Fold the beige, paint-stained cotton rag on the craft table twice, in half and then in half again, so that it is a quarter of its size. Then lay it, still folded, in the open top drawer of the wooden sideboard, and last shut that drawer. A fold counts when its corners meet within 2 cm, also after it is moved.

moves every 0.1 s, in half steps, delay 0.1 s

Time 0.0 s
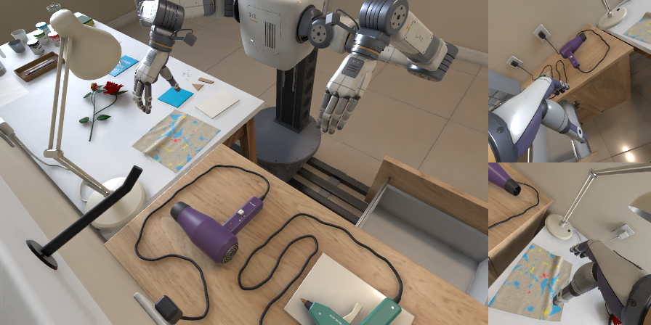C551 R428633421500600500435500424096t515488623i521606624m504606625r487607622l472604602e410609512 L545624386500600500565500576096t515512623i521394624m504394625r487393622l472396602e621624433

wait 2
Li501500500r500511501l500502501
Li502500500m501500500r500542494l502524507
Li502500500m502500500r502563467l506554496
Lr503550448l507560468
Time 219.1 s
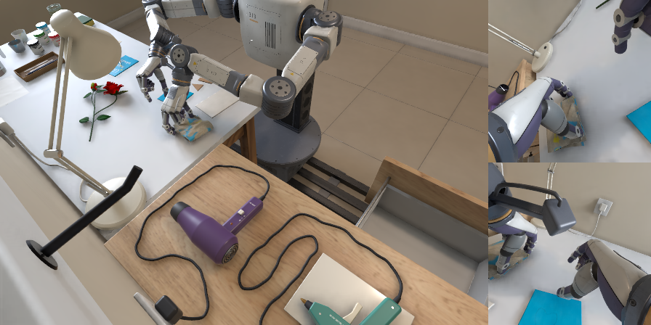C551 R407662462512585449439466429042t512502625i515575625m506544575r490540566l479539560e391636583 L430671436512599494562497578074t512502624i521419624m504408625r490459566l479461560e513639421

L501506499t499509498i499502501
Li500505501
Lt499508498i501505501
Lt499504499i502505501
Li502505501
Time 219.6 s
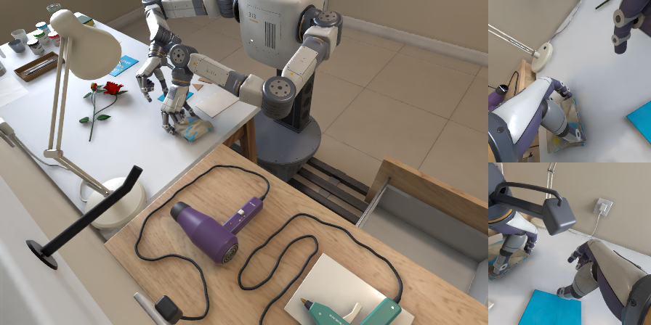C551 R406662462512585449439466429042t512502625i515575625m506544575r490540566l479539560e391636583 L430671435512599494562497578082t511511622i520420625m504408625r490459566l479461560e513639421

Li502504501
Lt500501500
Li501502500
hold
Li499500499
Li499498498
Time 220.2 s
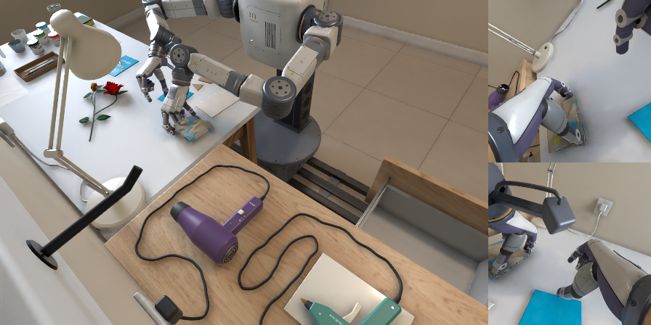C551 R407662461512585449439466429042t512502625i515575625m506544575r490540566l479539560e391636583 L430671435512599494562497578084t510514622i522421626m504408625r490459566l479461560e513639421

Li498497498
hold
Li499499501
L501504499506500495500i500505501e499484499
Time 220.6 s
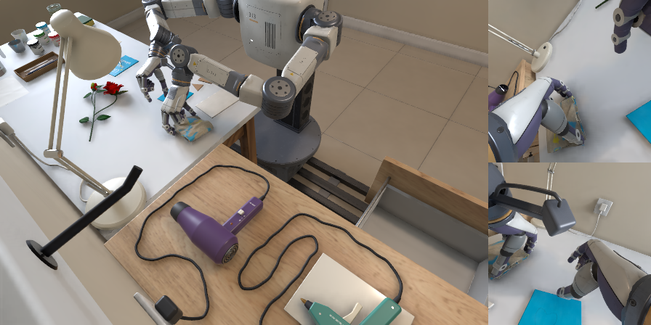C551 R406662462512585449439466429042t512502625i515575625m506544575r490540566l479539560e391636583 L430672436512599494562497578085t510513622i520419624m504408625r490459566l479461560e513639421

L500502497512500489500e496468498
L499502496516500485500i502505501
L499502496517500484500i502505501
L499504499513500488500i503505501
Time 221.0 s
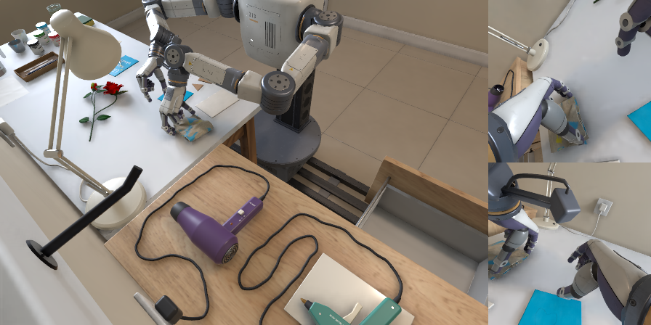C551 R407662462512585449439466429042t512502625i515575625m506544575r490540566l479539560e391636583 L430670435519598502562487578084t510513622i521420625m504408625r490459566l479461560e512635421

Li502505501
Li501502501
Li500498501
Lt500497501i498495500
Lt502488502i497492499
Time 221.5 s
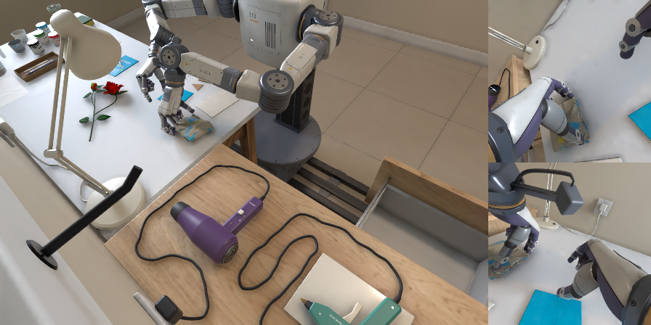C551 R407662462512585449439466429042t512502625i515575625m506544575r490540566l479539560e391636583 L430670435522597505561482577083t510513622i522423626m504408625r490459566l479461560e511634421

L501510501503500497500i497494499
Lt502491501i498493499
Lt501497500i500493499m500501501
Li503493500
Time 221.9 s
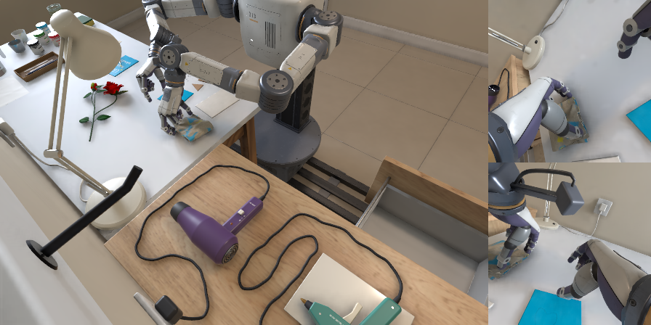C551 R407662462512585449439466429042t512502625i515575625m506544575r490540566l479539560e391636583 L430670435522597506561482577073t512502624i519420625m504407625r490459566l479461560e511634421

Li505496501m500502502
Li504501501
Li504506502
Lm499500500
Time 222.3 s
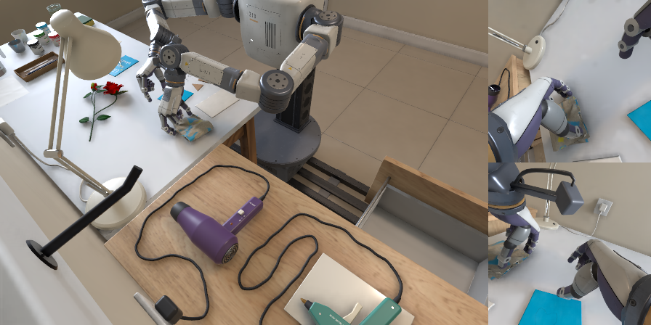C551 R407662462512585449439466429042t512502625i515575625m506544575r490540566l479539560e391636583 L430670435522597506561482577073t512501624i522416625m504409626r490459566l479461560e511634421

L501510501i501506501m499498500
Li500503500m500498499
Li500503500
hold
L504512504497502500500
